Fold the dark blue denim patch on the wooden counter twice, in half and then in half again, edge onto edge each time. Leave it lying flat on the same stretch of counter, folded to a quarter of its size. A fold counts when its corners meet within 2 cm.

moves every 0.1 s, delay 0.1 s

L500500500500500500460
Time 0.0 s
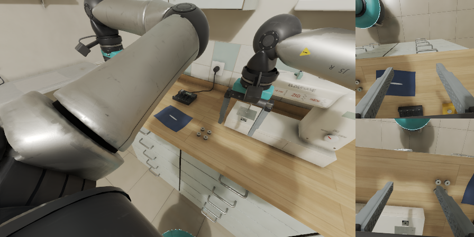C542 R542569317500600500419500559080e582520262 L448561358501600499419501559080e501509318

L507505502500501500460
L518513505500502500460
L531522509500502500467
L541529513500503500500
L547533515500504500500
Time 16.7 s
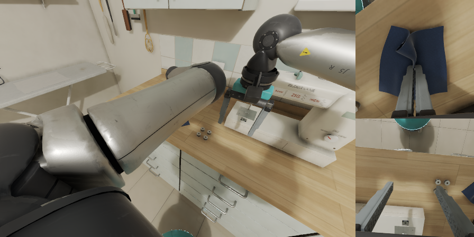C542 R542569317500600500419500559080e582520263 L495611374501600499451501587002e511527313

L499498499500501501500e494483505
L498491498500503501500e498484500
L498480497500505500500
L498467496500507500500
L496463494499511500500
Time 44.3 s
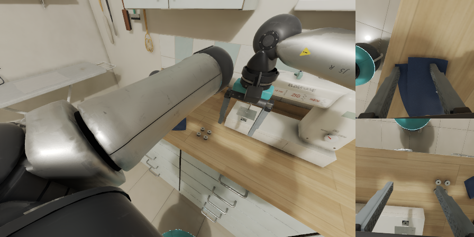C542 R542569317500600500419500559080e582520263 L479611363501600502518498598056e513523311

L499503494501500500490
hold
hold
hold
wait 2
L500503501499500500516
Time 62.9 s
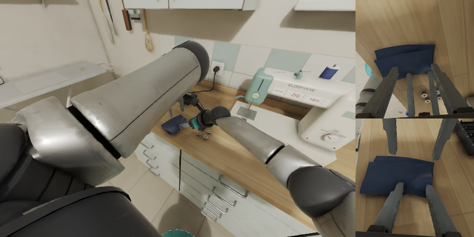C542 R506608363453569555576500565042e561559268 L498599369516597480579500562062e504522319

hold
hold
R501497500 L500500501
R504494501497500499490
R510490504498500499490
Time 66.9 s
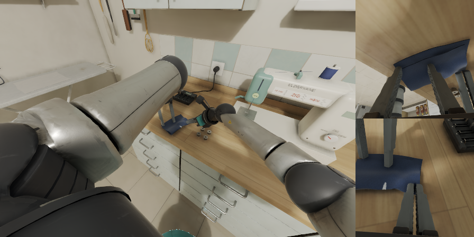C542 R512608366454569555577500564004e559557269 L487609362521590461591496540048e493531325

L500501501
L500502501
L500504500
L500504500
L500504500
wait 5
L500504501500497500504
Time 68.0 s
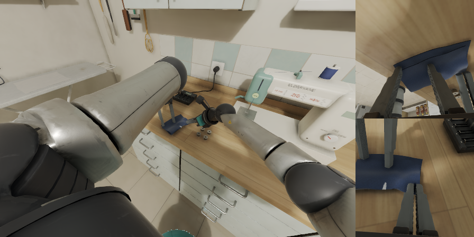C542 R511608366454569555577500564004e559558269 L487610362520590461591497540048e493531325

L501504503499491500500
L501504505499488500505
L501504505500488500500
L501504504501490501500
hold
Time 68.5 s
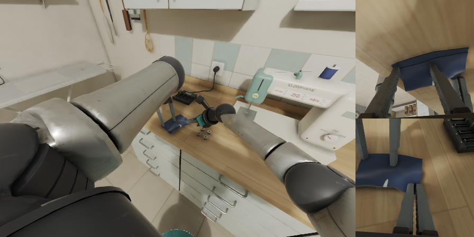C542 R512608366454569555577500564004e559558269 L488610363526590464584498555056e492531326

hold
hold
R500494499498500499516
R499488495497500499536
R491484486
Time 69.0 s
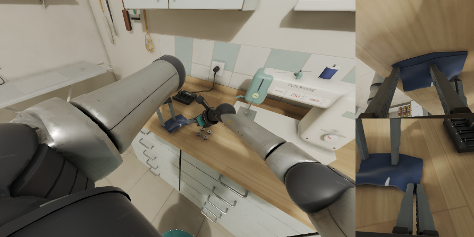C542 R511606366454570554577500564014e561556269 L488610364527590465582498557056e492530325

R483487474
R475493472
R471499475
R475504484
R484505492
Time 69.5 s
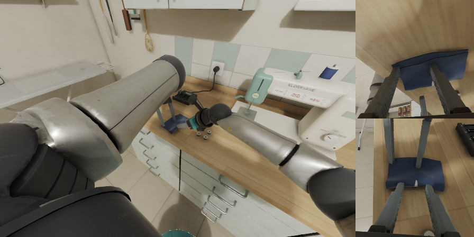C542 R501602354455571554577500564040e567557266 L488610364527590465582498557056e492530325

R491503497
hold
hold
hold
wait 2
R501501502
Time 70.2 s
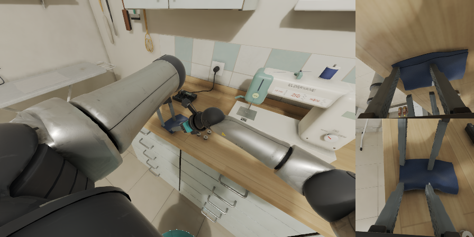C542 R497603352455571554577500564040e566557266 L488610364527590465582498557056e492530325

hold
hold
hold
R497504504501499501500
R494508506
R495511505
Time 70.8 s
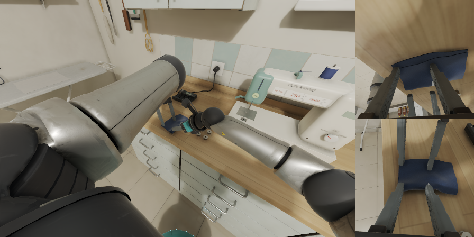C542 R497604354454570554576500565040e564558266 L488610364527590465582498557056e492530325

R497510504
R499507502
hold
hold
hold
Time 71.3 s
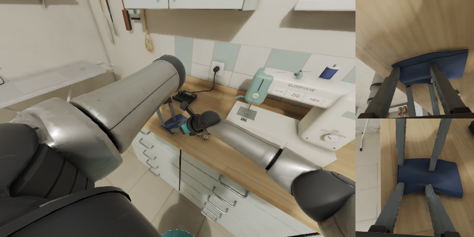C542 R496608355454570554576500565040e562559267 L488610364527590465582498557056e492530325

hold
R500501501
R500503501
R500504501
R500506500
R500507500
hold
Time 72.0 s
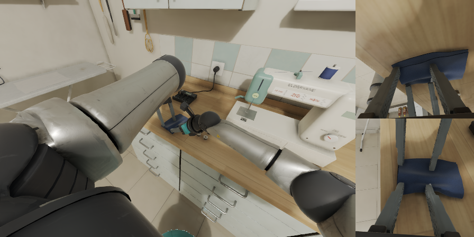C542 R496608355453570555576500565040e562560267 L488610364526590465582498557056e492530326

hold
hold
L501493501
L502485502
L510481506505498504500
L516481509510496509500
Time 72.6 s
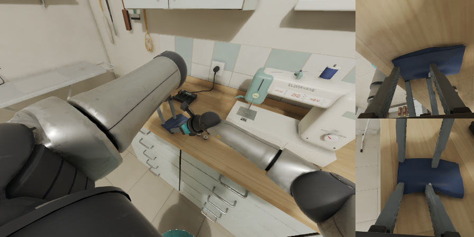C542 R496608355453570554576501565040e562560266 L489605364525591468582498558056e495526324

R501507500 L522481511513495511500
L522483512513495511500
L518487511511496509500
L513491508507498507500
L506495504504499504500
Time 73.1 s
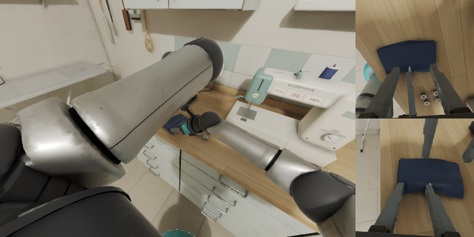C542 R495608355453569554576501565040e562560267 L499597369511599488577499563056e509520315

L502499502
hold
hold
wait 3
L499501501
hold
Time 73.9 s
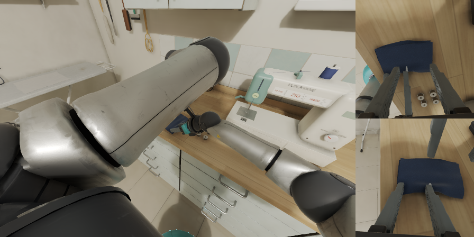C542 R495608355453569554576501565040e562560266 L500596370509599490577500564056e511520313

hold
hold
R501496499
R503491498499501497490
R505488499500501498490
R506489498500501499472
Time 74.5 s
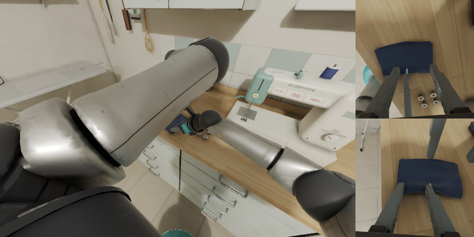C542 R496606354454571554576500564035e563559266 L500596370509599490577500564056e511520312

R505493499
R502497500
hold
hold
hold
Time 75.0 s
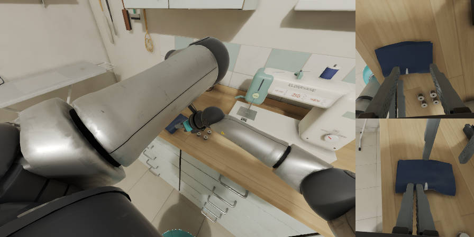C542 R498603354455571554577499564005e565557266 L500596370509599490577500564056e511520313

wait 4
R506498491500493500500 L500513495504498504500
R513496483500486501500 L498526491507496507500
R518494480500483501500 L499532491506497506500
R515495482500483501500 L499530496504498504500
R507497489500489501500 L498520498
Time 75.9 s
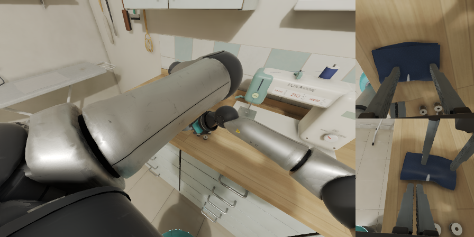C542 R503601347445571545563500577005e571556263 L499607367501600498574500567056e517524308

hold
R500500499
R500501500
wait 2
R500500500
L501499500
hold
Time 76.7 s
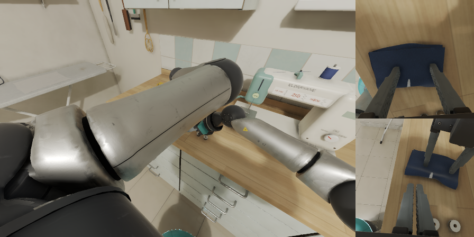C542 R504601345442570541558500581005e574556262 L499610367500600499574501567056e518527307

hold
hold
L500501500
L500502500
L500503500
hold
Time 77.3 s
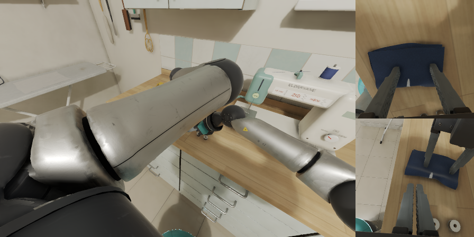C542 R504601345442570541558500581005e574556262 L499610367500600499574501567056e518527307

L498502497500499500500
L495503493500497500500
L492502488500494500500
L489502483500492500500
L487502480500491501500
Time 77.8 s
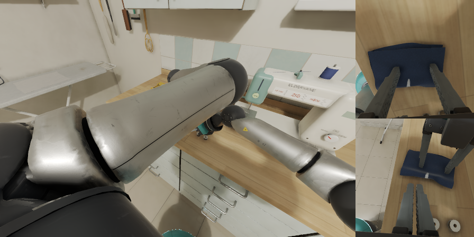C542 R504601345442570541558500581005e574556262 L496611362501600500569500573056e520526304

L487502479499491501500
L488502481499492501500
L490502485499494500500
L493502489499496500500
hold
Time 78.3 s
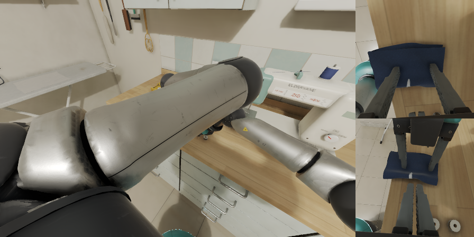C542 R504601345442570541558500581005e574556262 L491611355501600500560500580056e522525301

L499502498499499501500
hold
hold
L499493498499500500514e499488500
L498485497501500499500e498479500
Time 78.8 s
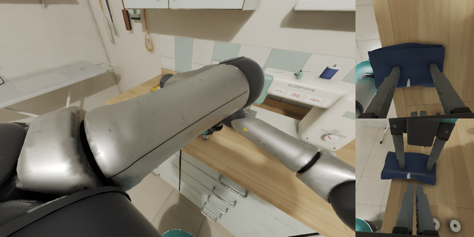C542 R504601345442570541558500581005e574556261 L491610353501600499558500581059e522523300

L496483494508500493500e497470498
L494488489514501487500e493464499
L491492485518501484500e488464503
R499500501 L491494483519501483500e487478508
R496500506 L491494483519501483500e485493515
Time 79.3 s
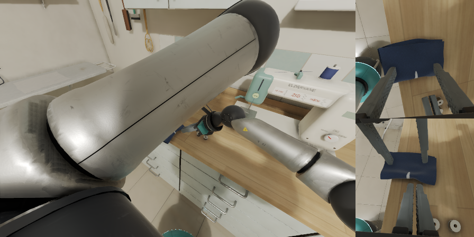C542 R504601345442570541558501581005e574556262 L488604348520596521556471578070e520509300

R492501512 L491494484520502484500
R488504517 L490495485521502484500
R486506517 L490498486521502484500
R489509512 L491505487521501484500
R494511507e491502503 L491510488520501485500e452550538
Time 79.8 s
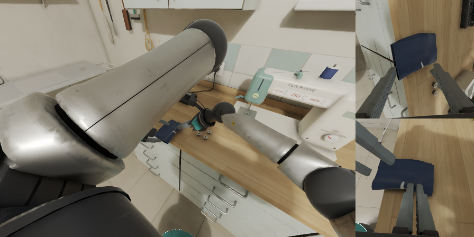C542 R499604352442570541558501581005e564557267 L483603339549568554539427555070e505519317

R498512503e493505501 L493509490517501488500e451542530
R499511501 L494506495513501491500e463531518
R500508500 Le484517506
R501505500500501499497 L499501499
R501502500
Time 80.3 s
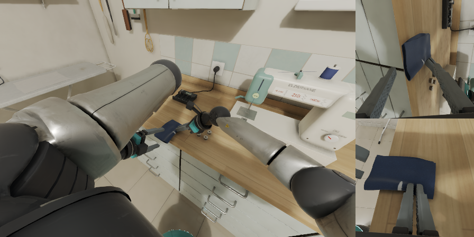C542 R498608353442570542559500581000e562558267 L480605336557549566529413540070e490533326

R500502499500500500507 L500500500500500500500
hold
hold
hold
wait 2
L503504505501500499500e507506497
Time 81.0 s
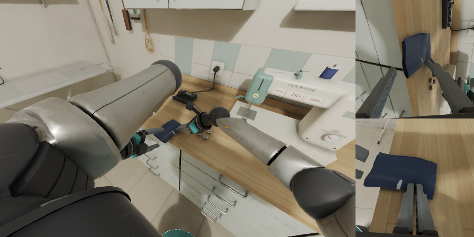C542 R498608353442570542559500581004e562559267 L480605336557549566529413540070e490533326

L506506510e513509493
L508506512501500499500e512505494
L506504511e510500496
L505502509
L503501506
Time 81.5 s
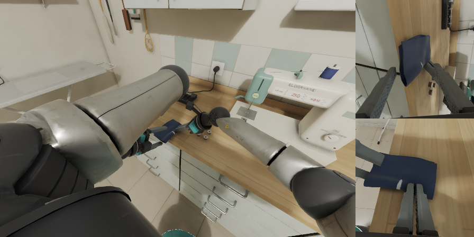C542 R498608353442570542559500581004e562559267 L484607342558547566528412539070e495535323

L502500503
hold
L500500500
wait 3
L500500500500500500460
L500500500500500500460
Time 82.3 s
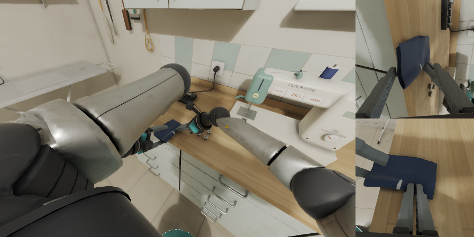C542 R498608353442570542559500581004e562559267 L484608342558547566528412539069e495535323

L500500500500500500460
L500500500500500500460
L500500501500500500460
L500500501500500500462
hold
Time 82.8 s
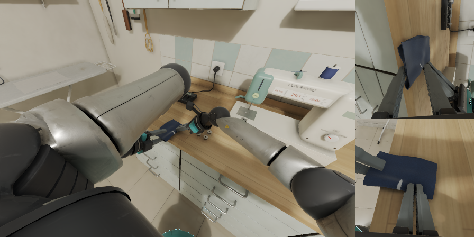C542 R498608353442570542559500581004e562559267 L484608342558547566528412539029e495535323

hold
hold
hold
hold
hold
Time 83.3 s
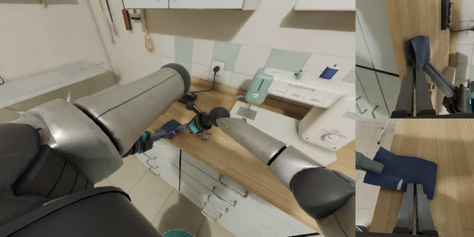C542 R498608353442570542559500581004e562559267 L484607343558547566528412538003e495534323

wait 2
L501498501495500503500
L502494503490500507500
L503491506484499511500
L504490507480499514500
L504490507479499515500
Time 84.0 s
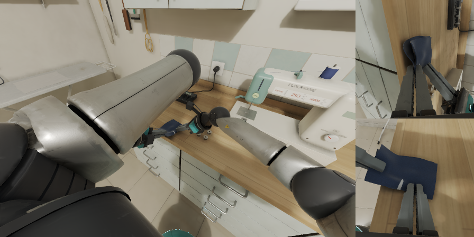C542 R498608353442570542559500581004e562559267 L485605344552565556537424553003e505518317

L505491507479499515500
L504493507478500516500
L504494507478500516500
L504495507479499516500
L505496507479499515500
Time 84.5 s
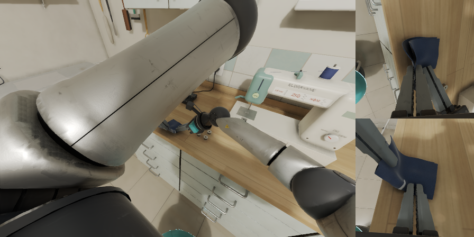C542 R498608353442570542559500581004e562559267 L488601347531591528553459574003e514504305

L505498507478500515500
L504500506479500515500
L503500504483499513500
L503499503487499509500
L501500502493499505500
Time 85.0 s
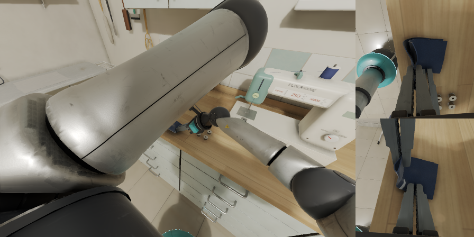C542 R498608353442570542559500581004e562559267 L490599351505600493559503581003e517509303

hold
hold
hold
hold
R502497500
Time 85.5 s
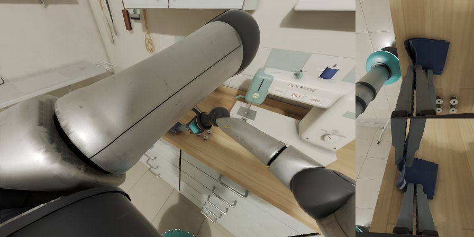C542 R498608353442570542559500581004e562559267 L490599352500599487558511581003e517511305

R505492502499500499500
R510491510
R515494517
R515499519 L500500500
R511502516
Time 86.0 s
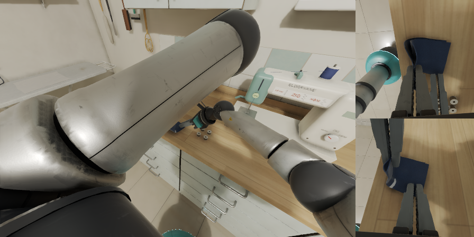C542 R503605358442571541559501581004e561556269 L490599352500599487558510581003e517511305

R505502509
hold
R500500501
hold
hold
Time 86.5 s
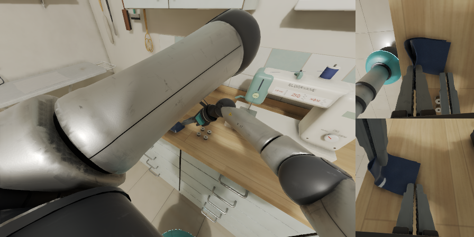C542 R505606361442571541558501581004e556555271 L490599352500599487558510581003e517511305

R501503500
R501506499501500500500
R501508499
R501507500 L500500500499501500500
L502501502497501502500
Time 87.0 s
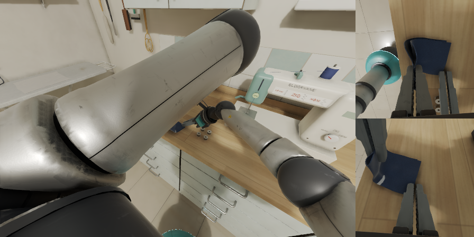C542 R505608361442570542558500581004e555556271 L490599352500599487558511581003e517511305

L504502504494502504500
L506503505491503507500
L507504507488504509500
L508506508488505509500
L509508507489506509500
